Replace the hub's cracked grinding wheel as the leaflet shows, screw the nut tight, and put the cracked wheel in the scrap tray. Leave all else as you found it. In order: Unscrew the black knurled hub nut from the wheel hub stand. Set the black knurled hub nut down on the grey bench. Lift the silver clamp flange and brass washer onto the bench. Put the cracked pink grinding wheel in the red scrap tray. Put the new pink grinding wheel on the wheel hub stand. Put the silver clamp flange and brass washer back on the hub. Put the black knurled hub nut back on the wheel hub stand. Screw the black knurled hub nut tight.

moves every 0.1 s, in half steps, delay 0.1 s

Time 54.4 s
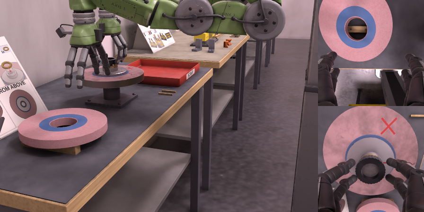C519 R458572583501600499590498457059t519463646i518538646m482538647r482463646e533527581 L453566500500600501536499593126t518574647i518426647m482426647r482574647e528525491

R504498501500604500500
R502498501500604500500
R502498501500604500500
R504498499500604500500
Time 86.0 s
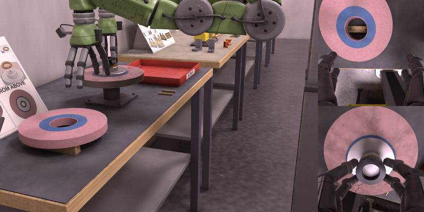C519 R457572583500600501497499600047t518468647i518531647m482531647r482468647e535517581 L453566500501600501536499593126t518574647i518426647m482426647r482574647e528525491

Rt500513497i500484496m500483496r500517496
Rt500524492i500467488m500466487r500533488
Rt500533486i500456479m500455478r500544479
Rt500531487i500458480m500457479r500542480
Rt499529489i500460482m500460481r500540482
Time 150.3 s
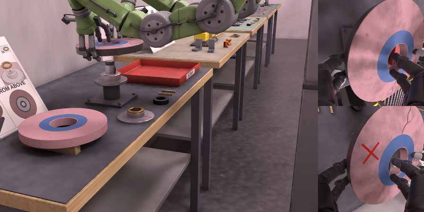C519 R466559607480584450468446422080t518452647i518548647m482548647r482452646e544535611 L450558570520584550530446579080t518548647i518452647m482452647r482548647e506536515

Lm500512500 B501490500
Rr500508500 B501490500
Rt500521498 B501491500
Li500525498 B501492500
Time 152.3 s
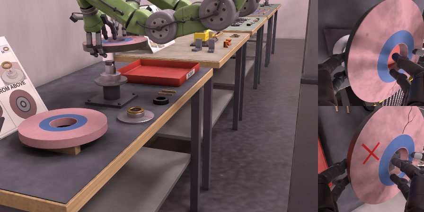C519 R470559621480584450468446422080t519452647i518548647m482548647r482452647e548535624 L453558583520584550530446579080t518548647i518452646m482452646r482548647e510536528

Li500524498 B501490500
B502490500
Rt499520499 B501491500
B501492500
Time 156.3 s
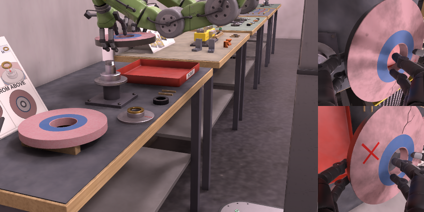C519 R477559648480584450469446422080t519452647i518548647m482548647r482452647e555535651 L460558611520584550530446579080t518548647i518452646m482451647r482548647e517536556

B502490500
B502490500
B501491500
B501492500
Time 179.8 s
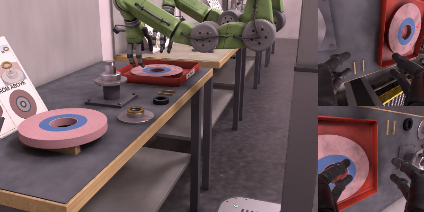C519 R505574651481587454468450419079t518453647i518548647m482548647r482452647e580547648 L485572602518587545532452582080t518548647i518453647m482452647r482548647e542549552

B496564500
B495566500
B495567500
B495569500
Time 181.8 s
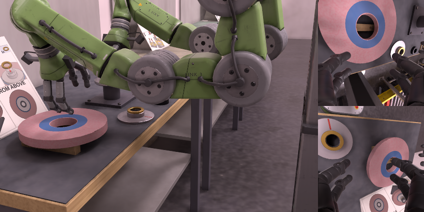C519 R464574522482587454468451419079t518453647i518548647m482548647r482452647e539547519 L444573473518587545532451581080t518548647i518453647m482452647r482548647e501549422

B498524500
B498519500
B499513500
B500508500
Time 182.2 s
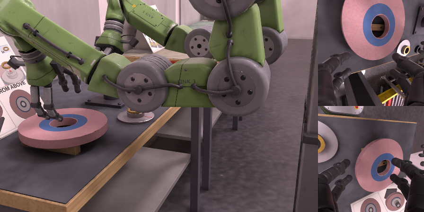C519 R461574514482587454468451419079t518453647i518548647m482548647r482452647e537547512 L441573464518587545532451581080t518548647i518453647m482452647r482548647e499549415

hold
hold
hold
hold
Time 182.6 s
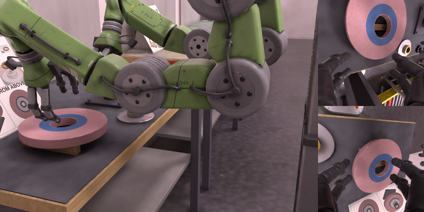C519 R461574512482587454468451419079t518453647i518548647m482548647r482452647e536547510 L441573463518587545532451581080t518548647i518453647m482452647r482548647e498549413

hold
hold
hold
hold
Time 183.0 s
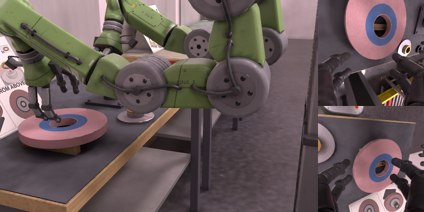C519 R461574512482587454468451419079t518453647i518548647m482548647r482452647e537547510 L441573463518587545532451581080t518548647i518453647m482452647r482548647e498549413

hold
R500500500 L500500500
R497502501 L497502501
R495504502 L494504500e491498501
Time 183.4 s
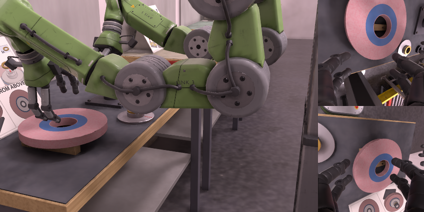C519 R460574512482587454468451419079t518453647i518548647m482548647r482452647e536547510 L440573463518587545532451581080t518548647i518453647m482452647r482548647e498549413

R493506502 L491506501e493494502
R489508502499500502500 L489506502503500499500
R486510503497500501500 L486508503
R483510507 L483512505
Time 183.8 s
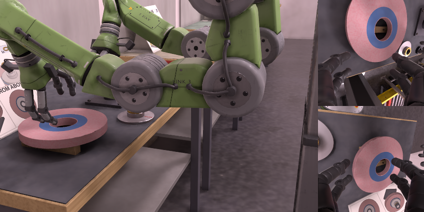C519 R458576513481587453468450420079t518453647i518548647m482548647r482452647e535548510 L438574464519587546531450581080t518548647i518453647m482452647r482548647e497548414

R481514506 L481512506502500501500
R479514505497500501500 L480512508
R481512506 L478514507502500501500
R481512506 L478514507
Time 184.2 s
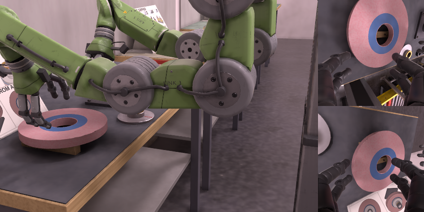C519 R453579514482586452468449420079t518453647i518548647m482548647r482452647e531549512 L433578465519586546532450580080t518548647i518453647m482452647r482548647e493549415

R481514506499502502500 L479512505503498499500
R481514506 L481512506
R483514507497500501500 L481514506504500501500
R483516507497500503500 L482516504
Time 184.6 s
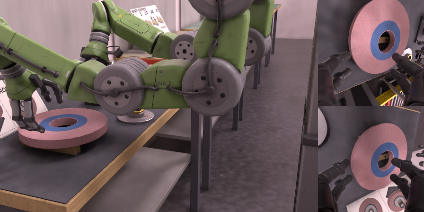C519 R448583516481585451468447421079t518453647i518548647m482548647r482452647e526551515 L428581467520585548531448580080t518548647i518453647m482452647r482548647e487550416

R483518505 L482516504502500501500
R486520503 L486518503
R488522504 L489520502502498501500
R490522503499500502500 L490524503
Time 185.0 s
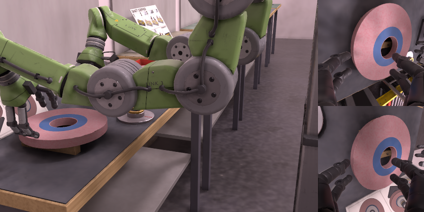C519 R445587517480584450468446422079t518453647i518548647m482548647r482452647e524552516 L424585468520585549531447579080t518548647i518453647m482452647r482548647e485551416

R496524501 L493526502502500501500
R498524499 L498526499
R500526500 L500524500
R503526499 L503526499
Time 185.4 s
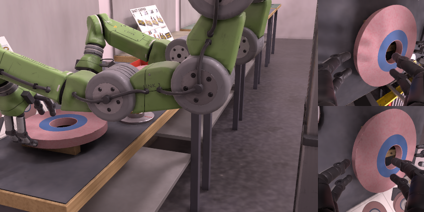C519 R443593517480584450469446422079t518453647i518548647m482548647r482452647e524555516 L423592469520584550531446579080t518548647i518453647m482452647r482548647e484554416

R503526499 L502526501
R501524496 L504526501
R500524494e498504499 L503524503e499518504
R500516489e499498497 L505518508e498520506
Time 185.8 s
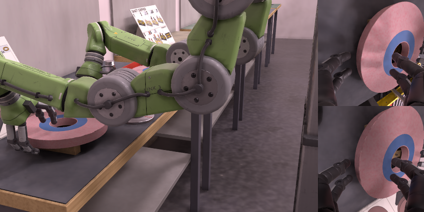C519 R443598517480584450469446422079t518453647i518548647m482548647r482452647e524557516 L423597469520584550531446579080t518548647i518453647m482452647r482548647e485556416

R497508484 L508508513
R495502483 L510500514500500500500
R497500486 L510500514
R497498490 L507498511
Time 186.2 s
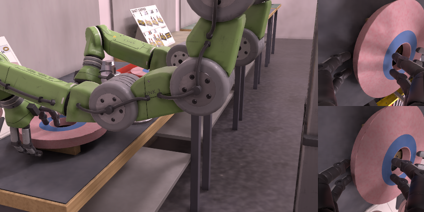C519 R442600514480584450469446422079t518453647i518548647m482548647r482452647e524558514 L424599472520584550531446579080t518548647i518453647m482452647r482548647e485559418

R498500493 L504498506
Re490514503 L503498503e497510503
hold
hold
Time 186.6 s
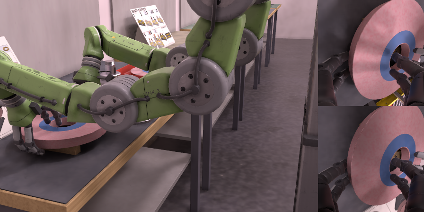C519 R441601513480584450469446422080t518452647i518548647m482548647r482452647e524559514 L424599474520584550531446579080t518548647i518453647m482452647r482548647e485560418

Re495506502 Le497496501
hold
hold
hold
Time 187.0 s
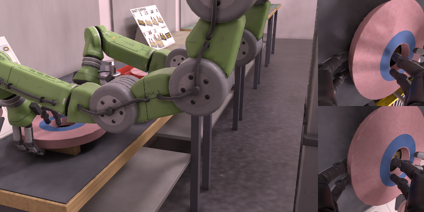C519 R441601513480584450469446422080t518451647i518548647m482548647r482452647e523561514 L424599473520584550531446579080t518548647i518453647m482452647r482548647e485560418

hold
R501496498
R501496496t501501500 L502498501
R501496496 L504496501
R501496496t500502500 L504496501
R501494496t500503500 L504496501
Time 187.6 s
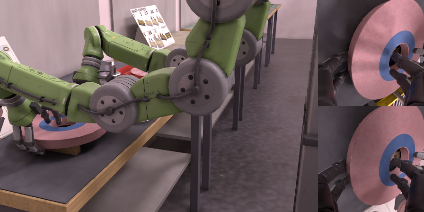C519 R441600513480584450469446422081t519450647i518548647m482548647r482452647e523561514 L425598474520584550531446579080t518548647i518452647m482452647r482548647e485560418

R501494496
R502494494t500504500 L504496501
R500494494t500505500
Rr500502500 L504496501
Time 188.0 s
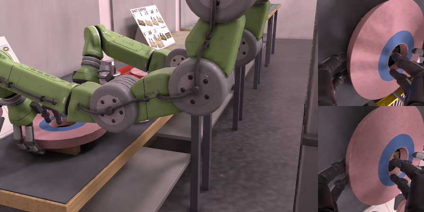C519 R441600512480584450469446422083t519449646i518548647m482548647r482451647e523561514 L425598474520584550531446579081t518548647i518451647m482450646r482548647e485560418

R500492494t500507500 L504496501m500503501
L504496501
R500492494t499508500r500503500 L504496501i500503500
R500490494t499509500r500504500 L506496502i500504500m500505500
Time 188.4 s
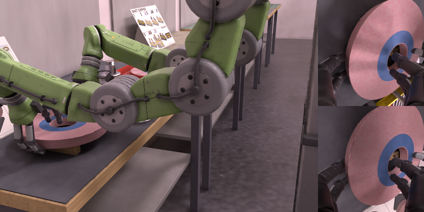C519 R441600512480584450469446422083t519448646i518548647m482548647r482450647e523561514 L425598475520585549531447579083t518548647i518449647m482449647r482548647e485560419

R501490492t499510500 L506494502i500505500m500506500
R501488492t500511500r500505500 L504492501i500506500m500507500
R500486494t500512500r500506500 L504490501i500507500m500508500
R500484494t500513500 L504488501i500508500m500509500
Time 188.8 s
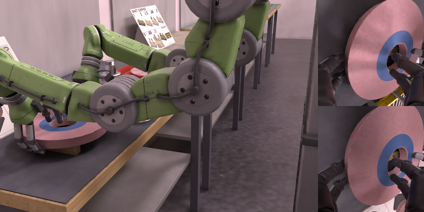C519 R441600512480584450469446422084t518448646i518548647m482548647r482449646e523561513 L425598475520585549530447579084t518548647i518448646m482448647r482548647e486560419

R500482494500500500500t500514500r500507500 L504486501i500509500m500510500
R500480494t500515500 L504484501i500510500m500511500
R500480494t500515500r500508500 L504482501i500511500m500512500
R502480494t500515500 L506480502i500513500m500514500
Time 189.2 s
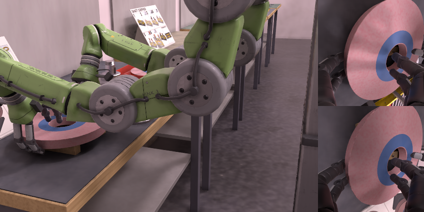C519 R441599512480584449469445422083t518449646i518548647m482548647r482450647e523560514 L425597475521584550530446579085t518548647i518447646m482447646r482548647e486559419

R502482494t500516500 L508480503i500514500m500515500
R502484494r500508500 Li500515500
Rt500516500 Li500516500m500516500
Li500517500m500517500
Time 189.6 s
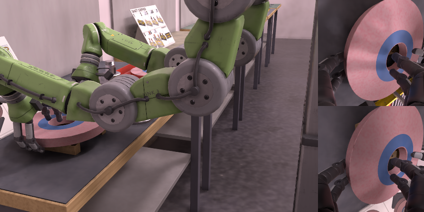C519 R441598512480584449469446422081t518450647i518548647m482548647r482451647e523560514 L425597474521584550530446579084t518548647i518448646m482448646r482548647e486559418

Rt500516499
Rr500508499 Li500518500m500518500
R500482494t500517499 L505482504i500519499m500518499
R500478494 L507478505i500519499m500519499
R501474492 L506472506i500519499
R503470491r500507500 L506470506m500518499
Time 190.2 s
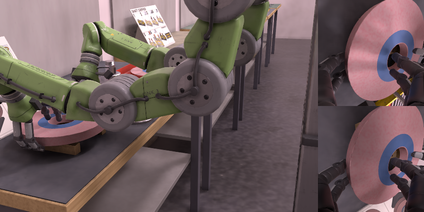C519 R441597512480584449469446422080t519451647i518548647m482548647r482453646e523559514 L425596474520584550530446579082t518548647i518450646m482450646r482548647e486559418

R501464492 L506464506i500518500
R501460492t500517499r500507500 L506460506i500519500
R501456492 L506454506m500518500
R502452490 L507452505i500518499
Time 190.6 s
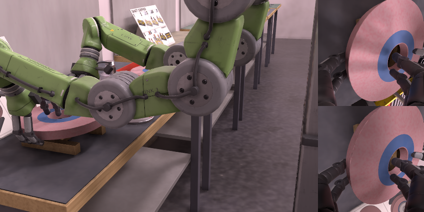C519 R441592512480584449468446422080t519451647i518548647m482548647r482452646e522557514 L424591474520584550530447579081t518548647i518451646m482452646r482548647e485556419

R500450489 L507450505i500518499
R500450489 L506450506i500518499
R501450492 L508448507
R501450492t499518499 L508450507
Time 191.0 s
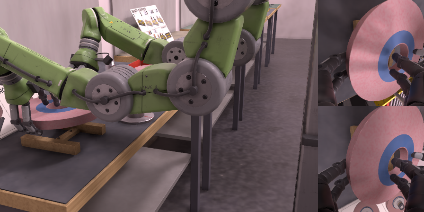C519 R441584512480584450468446422080t519451647i518548647m482548647r482452646e521554515 L424583474520585549530447579080t518548647i518452646m482452646r482548647e483553419

R499450491 L506450506
R499450491 L506450506m500516500
R499452491 L504448508
R496452492 L503450510
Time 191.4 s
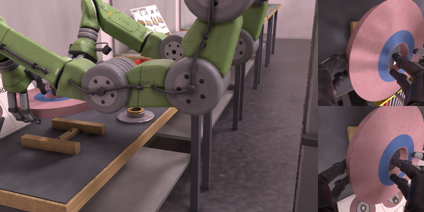C519 R441578512480584450469446422080t518451647i518548647m482548647r482452646e520550515 L424576474520585549530447579080t518548647i518452646m482453646r482548647e482550420

R496450494t500518499 L500448511
R496450494r500507501 L501452509
R493452495 L501452509
R491454495 L498452510
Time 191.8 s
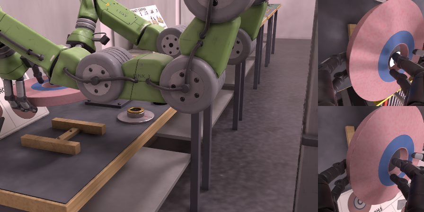C519 R439569513480584450468446422080t518451647i518548647m482548647r482452647e517544516 L422568475521584549530447579080t518548647i518452646m482452646r482548647e479543421

R492454493t500518498r500507500 L498454510
R494458494 L501458509m500515500
R496462492 L504462508
R499468491t501518499 L505466508
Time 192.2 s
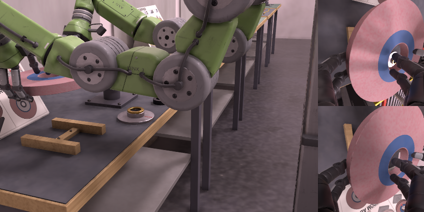C519 R437564514480584450469446422079t518452646i518548647m482548647r482452647e515540517 L420563476521585549530447579080t518548647i518452646m482453647r482548647e477540421

R499472491r500507499 L506470506m500514500
R499476491 L506474506
Lm500513500
Rt499517499
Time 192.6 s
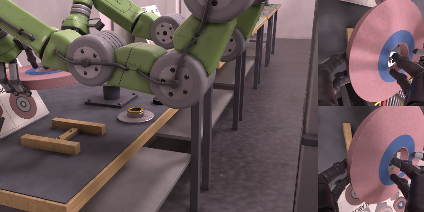C519 R436561514480584450469446422079t519453646i518548647m482548647r482453647e514538518 L420559476520585549530447579080t518548647i518452646m482453647r482548647e476537422

hold
Rt499516499r500506500
Li500519499m500513500
Rr500505500 B500499500
Lm500512500 B500498500
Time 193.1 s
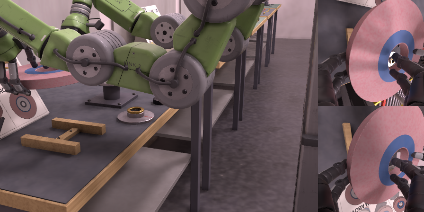C519 R436561514480584450469446422079t518453646i518548647m482548647r482453647e514538518 L420559476520584549530447579080t518548647i518452646m482453647r482548647e476537422

B500496500
B500495500
B500493500
B500492500
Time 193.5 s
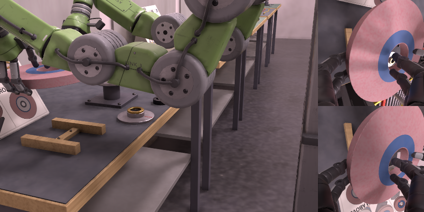C519 R437561516480584450469446422079t518453646i518548647m482548647r482453647e515538520 L420559478520584549530446579080t518548647i518452646m482453647r482548647e477537424

Rt500516500r500505500 B500491500
Lm500511499 B500491500
Rt500516500r500505500 B500490500
Rt500516499 B500490500
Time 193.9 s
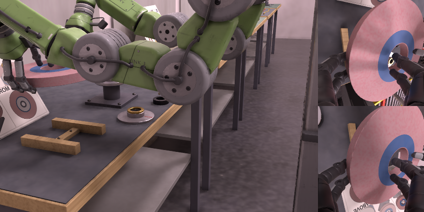C519 R438561519480584450469446422080t518452647i518548647m482548647r482452647e516538522 L422559482520584549530447579080t518548647i518452646m482452647r482548647e478537427

B500490500
B500490500
Rr500505499 B500490500
Rt500517499 Lm500511500 B500491500
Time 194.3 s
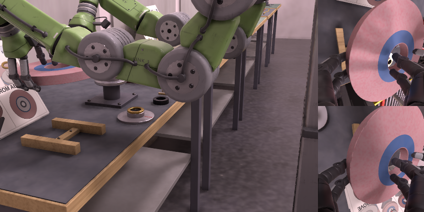C519 R440561524480584449469446422080t518452647i518548647m482548647r482452647e518538528 L423559486520584549530446579080t518548647i518452646m482453646r482548647e480537432

B500492500
B500493500
Lm500511500 B500494500
B500496500
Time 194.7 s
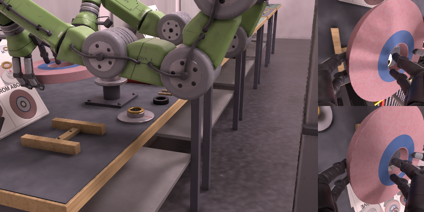C519 R441561527480584449469446422080t519452647i518548647m482548647r482452646e519538530 L425559489520584549530447579080t518548647i518452646m482452646r482548647e481537434

Rt500517498r500506500 B500498500
Lm500510500
B500499500
B500498500
